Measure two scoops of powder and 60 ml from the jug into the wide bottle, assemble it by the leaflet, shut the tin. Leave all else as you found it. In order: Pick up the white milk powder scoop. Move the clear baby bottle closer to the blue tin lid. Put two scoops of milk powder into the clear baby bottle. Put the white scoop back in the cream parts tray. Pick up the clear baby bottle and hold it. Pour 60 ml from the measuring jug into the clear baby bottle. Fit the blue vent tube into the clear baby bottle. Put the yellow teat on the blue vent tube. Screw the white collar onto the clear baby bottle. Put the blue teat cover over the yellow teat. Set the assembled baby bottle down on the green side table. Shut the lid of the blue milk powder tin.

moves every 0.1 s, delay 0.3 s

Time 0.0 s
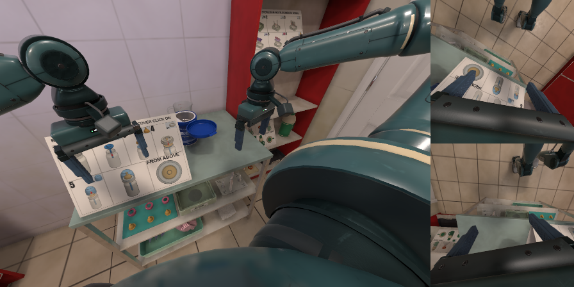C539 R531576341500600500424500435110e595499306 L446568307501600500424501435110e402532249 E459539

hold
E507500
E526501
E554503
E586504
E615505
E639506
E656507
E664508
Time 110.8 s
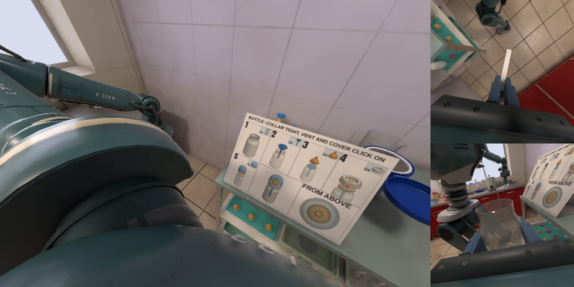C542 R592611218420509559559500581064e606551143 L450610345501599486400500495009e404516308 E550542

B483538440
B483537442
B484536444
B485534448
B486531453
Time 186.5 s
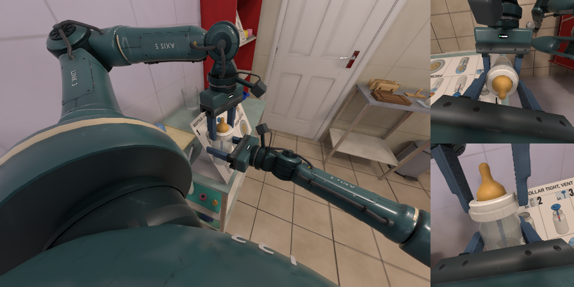C542 R500582336414510551551499586064e590560248 L507568333500600499424500435066e432519339 E550542

L500502500502558500500
L500502500501558499500
L499502500501558499500
L499502500501556499500
L499502500501549500500e501506502
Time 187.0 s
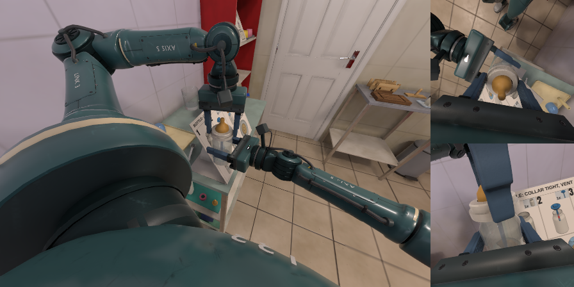C542 R500582336414510551551500586064e590560248 L507569333500600500403500524066e432521340 E550542

L500502500501539500500
L500502500501523500500
hold
L499502500500502500500
hold
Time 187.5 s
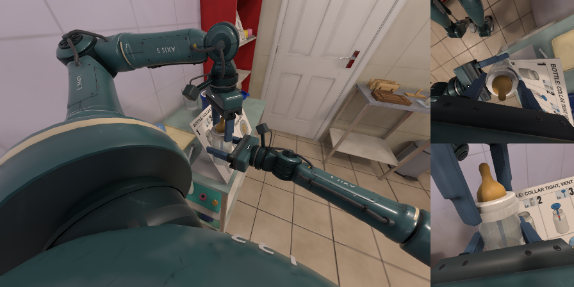C542 R500582336414510551551500586064e590560248 L507569333500600500459500591066e432523341 E550542

hold
hold
hold
hold
hold
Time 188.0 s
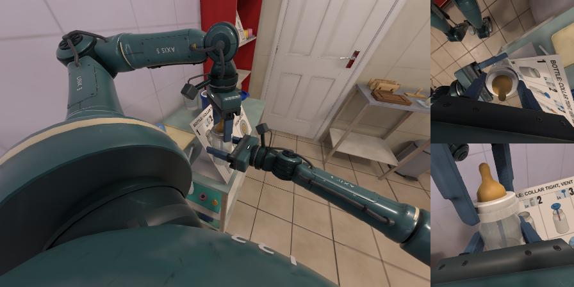C542 R500582336414510551551500586064e590559248 L507569333500600500466500594066e432523341 E550542

L500502500500500500514
L500502500500500500510
hold
hold
L500499500500499500500
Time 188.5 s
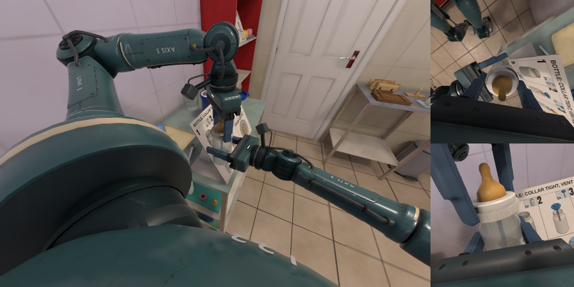C542 R500581336414510551551500586064e590559248 L507569333500600500466500594066e432523341 E550542

L500499500500488501500
L500500500500473501500
L500500500499459500500
L500499500499449500500
L500500500499444500500e501500500
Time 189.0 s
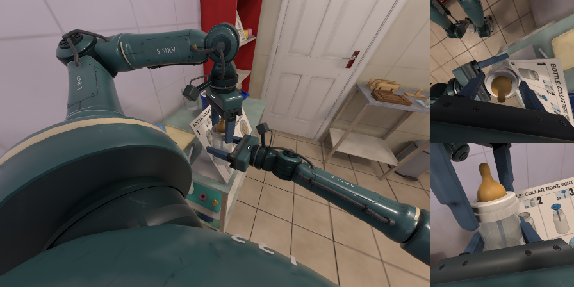C542 R500581336414510550551500586064e590559248 L507569333500600500455500589076e433522341 E550542

L500500499499444501500
L500500499499444500500
L500500500499444500500
L500500500499443500500
L500500500499444500500
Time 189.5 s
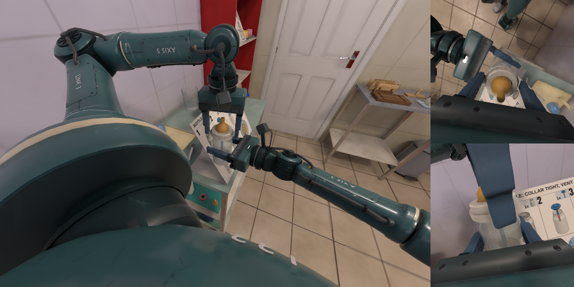C542 R500581336414510551551500586064e590560248 L507569333500600499403500525076e432522340 E550542

L500500500499444500500
L500500500498444501500e500498499
L500500500498444501500
L500500500499444500500
L500499500500444500500
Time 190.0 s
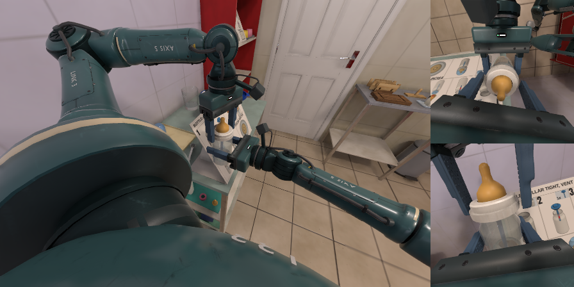C542 R500581336414510550551500586064e590560248 L507569333501600500436500423076e432519339 E550542

L500499499499444501500
L500500500499444501500e500494498
L501500500499444500500
L500500500499444500500
L500500500499443500500
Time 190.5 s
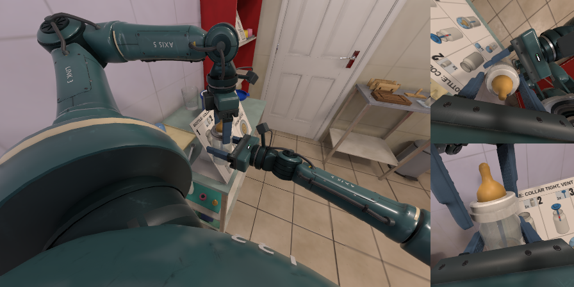C542 R500581336414510550551500586064e590559248 L507569333500600500533500406076e431516338 E550542

L500500500499443500500
L500500500499443501500e501488495
L500500500498444501500
L501500500498444500500
L501500500499444500500
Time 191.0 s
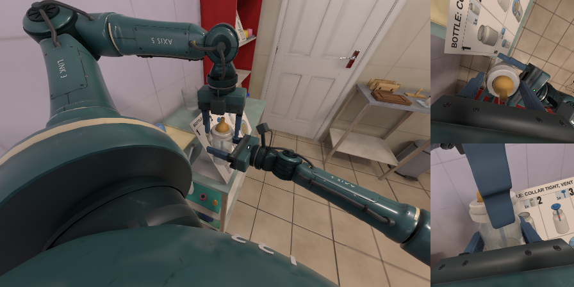C542 R500581336414510550551500586064e590560248 L507569333501600500598499481076e431512336 E550542

L500500499499445501500e503483491
L499499500499451501500
L500500500499461500500
L500500500500477500500
L500500500500491500492
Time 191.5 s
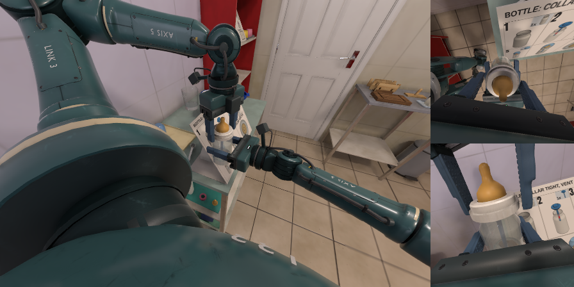C542 R500581336414510551551500586064e590560248 L507569333500600500568500573076e432504332 E550542

hold
hold
L500500500500501500492
hold
L500500500500500500492
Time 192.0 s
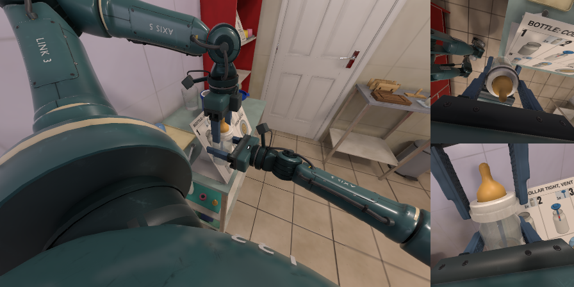C542 R500581336414510551551500586064e590560248 L507569333500600500545500590068e433500329 E550542

hold
hold
L500500500500512500500
L500500500501526500500
L500500500501540500500
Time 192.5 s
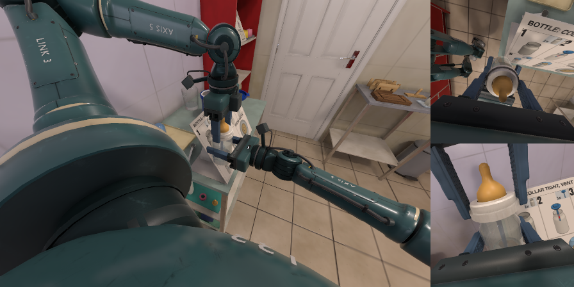C542 R500581336414510551551500586064e590560248 L507569333500600500545500589066e433500329 E550542

L499500500501550500500e498518511
L499501500501556500500
L499501500502557500500
L500501500502557500500
L500500500502557500500e501513507
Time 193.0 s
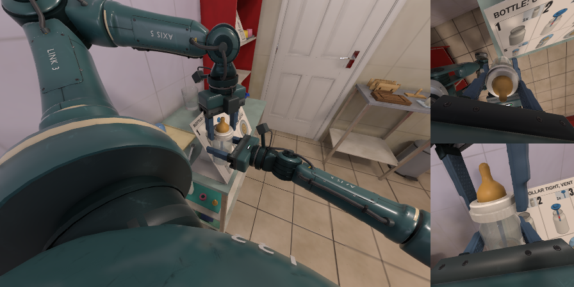C542 R500581336414509551551500586064e590560248 L507569333501600500589499545066e432506332 E550542

L500500500502558501500
L499501500502558500500
L499501500502557500500
L499500500502557500500
L500500500502557501500e502508505
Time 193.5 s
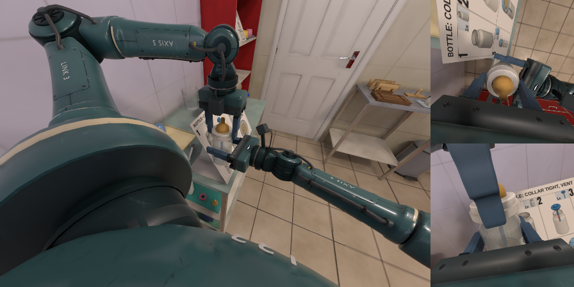C542 R500581336414509551551500586064e590560248 L507569333501600500583499445066e431513336 E550542

L500500500502556500500
L500501501502548500500
L499500501502540500500
L499500500502536500500
L500501500502536500500
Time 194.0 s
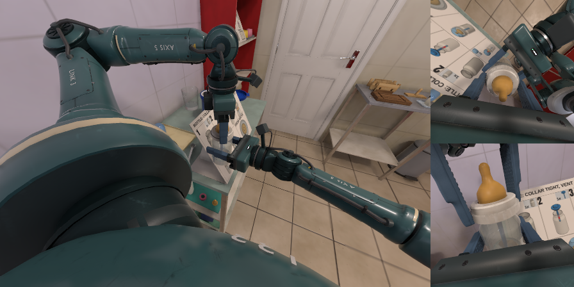C542 R500581336414509551551499586064e590560248 L507569333501600499497499400066e431518339 E550542

L500501500502535500500
L500500501502535499500
L500500501502535499500
L500500500502535499500
L500501500502535499500
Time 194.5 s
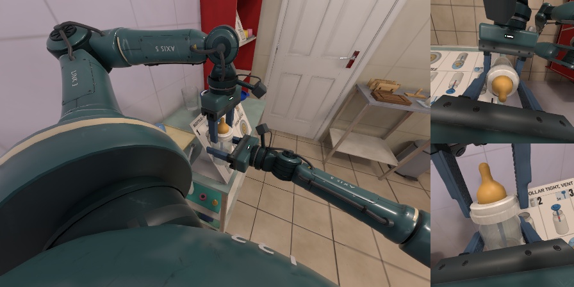C542 R500581336414509551551499586064e590560248 L507570333500600499436499424066e432519339 E550542

L500500500502536499500
R500500500500499500500 L500500500500497500500
L500500499
hold
R500500501500503499500
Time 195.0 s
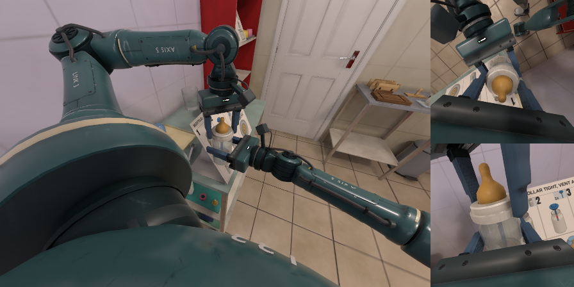C542 R500581336415510552553500585064e590560247 L507570333500600500404500471066e432520340 E550542

hold
hold
hold
hold
hold
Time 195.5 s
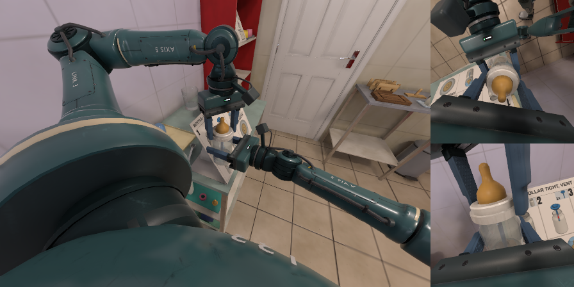C542 R500581336415510551552499586063e590559248 L507570333501600500410501456066e432520339 E550542

R500500500
hold
hold
hold
hold
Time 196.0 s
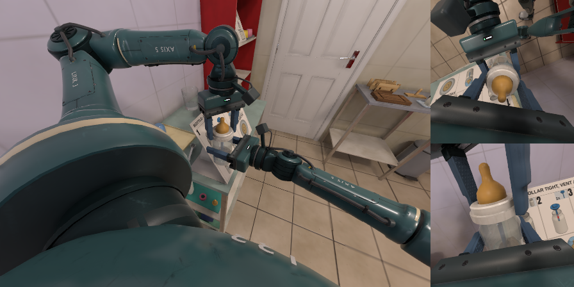C542 R500581336415510551552499586063e590560248 L507570333501600500410501456066e432520339 E550542

hold
hold
hold
hold
hold
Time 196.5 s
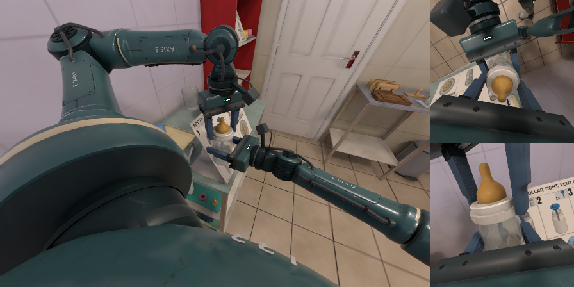C542 R500581336415510551552499586063e590560248 L507570333501600500410501456066e432520339 E550542

hold
hold
hold
hold
hold
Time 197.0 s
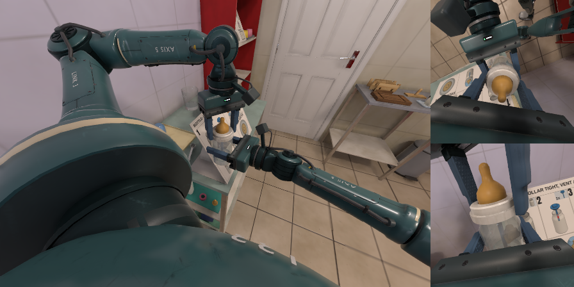C542 R500581336415510551552499586063e590560248 L507570333501600500410501456066e432520339 E550542

hold
hold
hold
hold
hold
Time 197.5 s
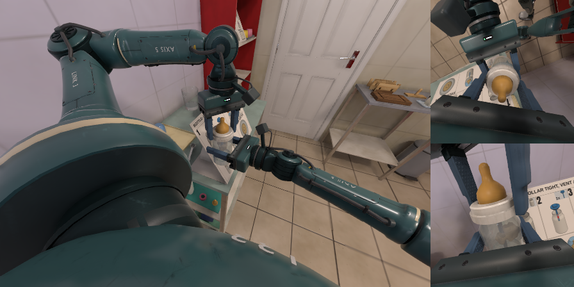C542 R500581336415510551552499586063e590560248 L507570333501600500410501456066e432520339 E550542

hold
hold
hold
hold
hold
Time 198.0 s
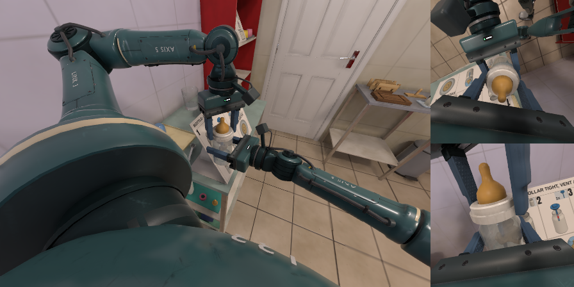C542 R500581336415510552552499586063e590560248 L507570333501600500410501456066e432520339 E550542

hold
hold
hold
hold
hold
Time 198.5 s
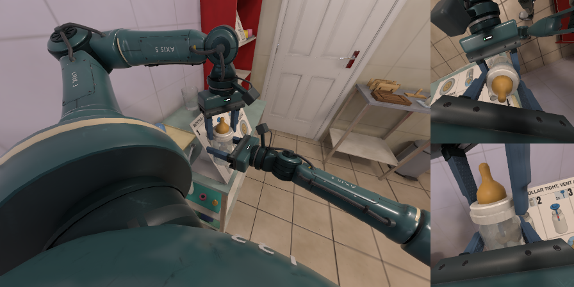C542 R500581336415510552552499586063e590560248 L507570333501600500410501456066e432520339 E550542

hold
hold
hold
hold
hold
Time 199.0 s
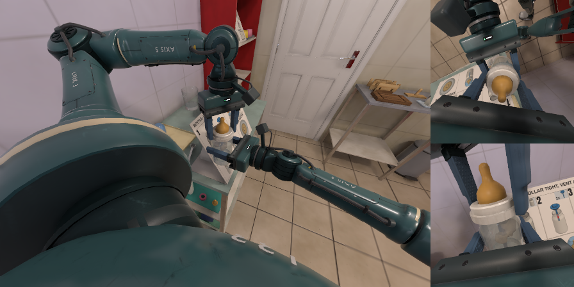C542 R500581336415510552552499586063e590559248 L507570333501600500410501456066e432520339 E550542

hold
hold
hold
hold
hold
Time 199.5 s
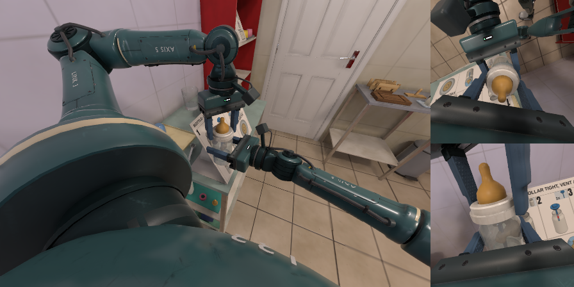C542 R500581336415510552552499586063e590559248 L507570333501600500410501456066e432520339 E550542

hold
hold
hold
hold
hold
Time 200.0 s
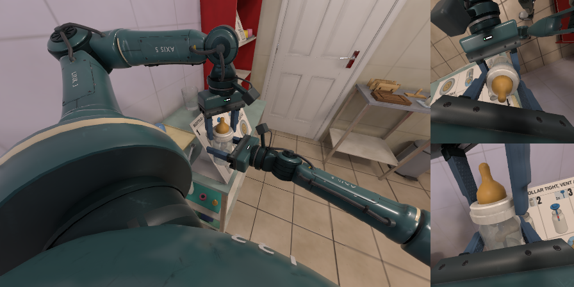C542 R500581336415510552552499586063e590559248 L507570333501600500410501456066e432520339 E550542

hold
hold
hold
hold
hold
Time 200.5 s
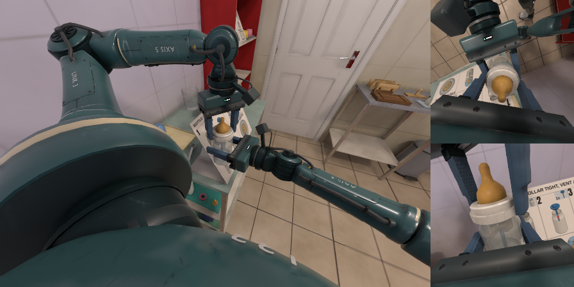C542 R500581336415510552552499586063e590559248 L507570333501600500410501456066e432520339 E550542

hold
hold
hold
hold
hold
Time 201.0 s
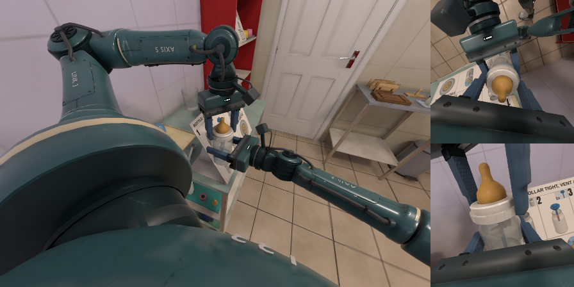C542 R500581336415510552552499586063e590559248 L507570333501600500410501456066e432520339 E550542

hold
hold
hold
hold
hold
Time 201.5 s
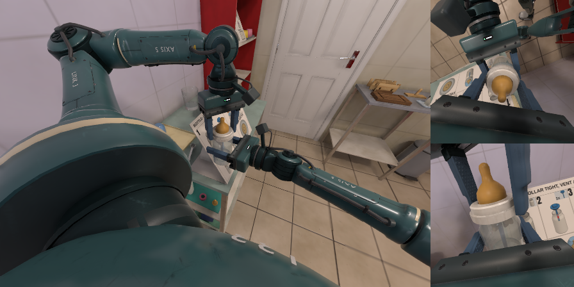C542 R500581336415510552552499586063e590559248 L507570333501600500410501456066e432520339 E550542

hold
hold
hold
hold
hold
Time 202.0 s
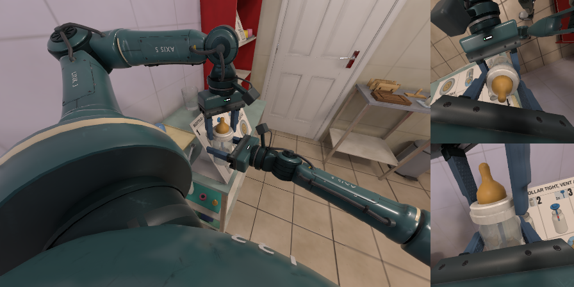C542 R500581336415510552552499586063e590559248 L507570333501600500410501456066e432520339 E550542

hold
L500500500499501501500
L500500500499504501500
L500500499500508500500
L499500499500510500500
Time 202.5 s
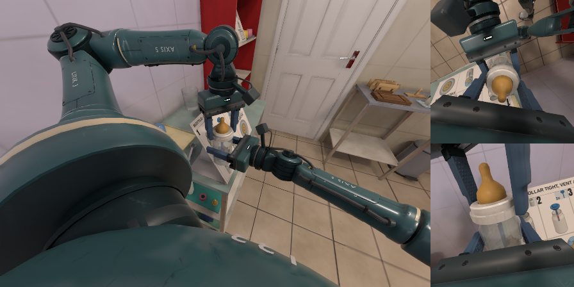C542 R500581336415510552552499586063e590559248 L507570333501600500410501456066e432520339 E550542

L499500499500510501500
R500500500500500500500 L500500500500497500500
hold
hold
hold
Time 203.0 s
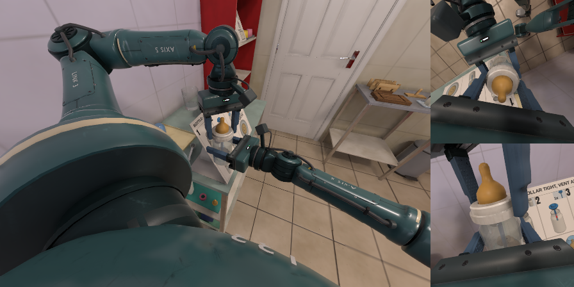C542 R500582336416510553554499584063e590560247 L507570333501600500406501465066e432520339 E550542

hold
hold
hold
hold
hold
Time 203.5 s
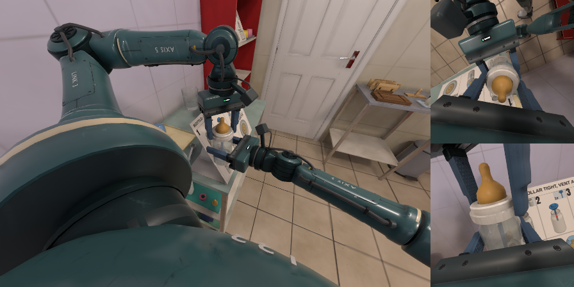C542 R500582336416511553553499585063e590560247 L507570333501600500408501461066e432520339 E550542

hold
hold
hold
hold
hold
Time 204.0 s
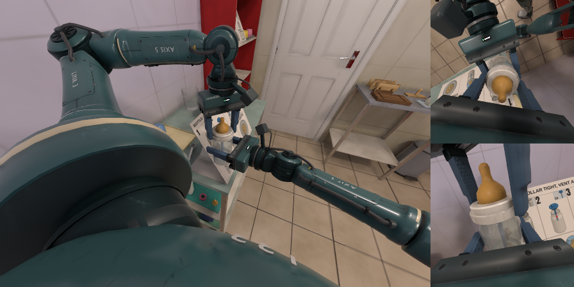C542 R500582336416511553553499585063e590560247 L507570333501600500408501461066e432520339 E550542

hold
hold
hold
hold
hold
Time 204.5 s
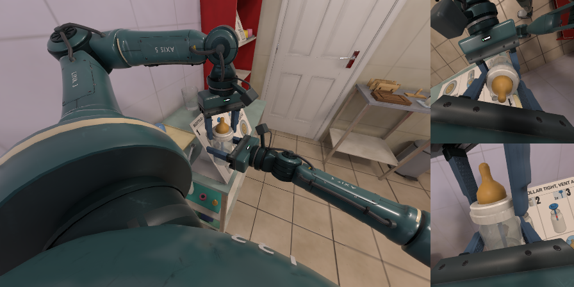C542 R500582336416511553553499585063e590560247 L507570333501600500408501461066e432520339 E550542

L500500500500499500514
L500500500500499500513
hold
L500500500500500500500
hold
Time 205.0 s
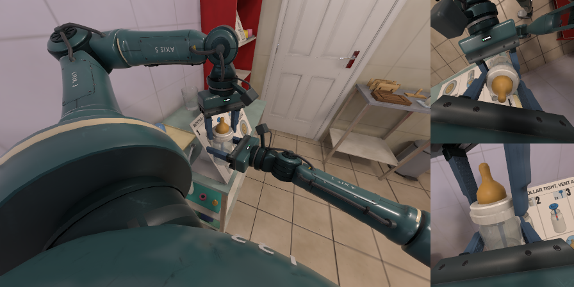C542 R500582336416511553553499585063e590560247 L507570333501600500408501460066e432520339 E550542

hold
hold
hold
L500499500
L500492500
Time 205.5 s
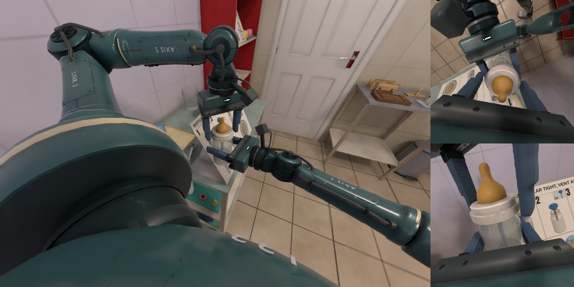C542 R500582336416510553554499584063e590560247 L507570333501600500408501460079e432520339 E550542

L500481500
L500469500
L500460501500499500505
L499463514501489502500
L499472533502475505500
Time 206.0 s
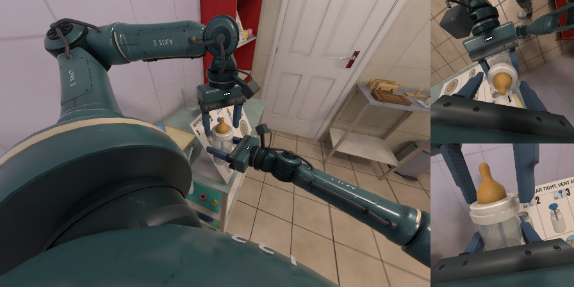C542 R500582336416510553553499584063e590560247 L507564333501600500408501460079e432518339 E550542

L497483547504463507500
L494491551506458508500e515484499
L490497550507456507500
L486500547509455506500
L482504543511455505500
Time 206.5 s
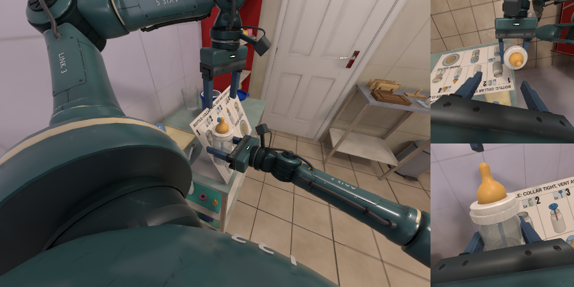C542 R500582336416510553554499584063e590560247 L507549347493600503431498427084e435507336 E550542

L478507540512455505500
L475510538513456503500
L472513536514456502500
L468516534515456501500e493509502
L466518532515457501500e490512503
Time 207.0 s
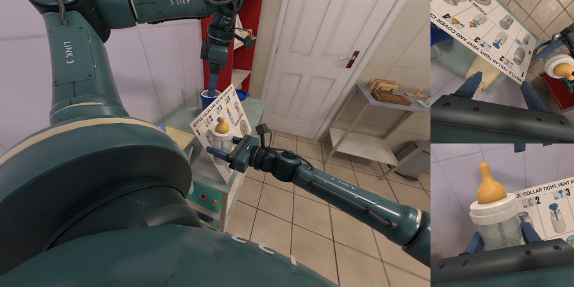C542 R500581336416510553553499584063e590560247 L498550370478597509505511401084e440503335 E550542

L463522531516458500500
L461526530517459499500
L459529527517461497500
L458531525517463496500
L459532523516466496500
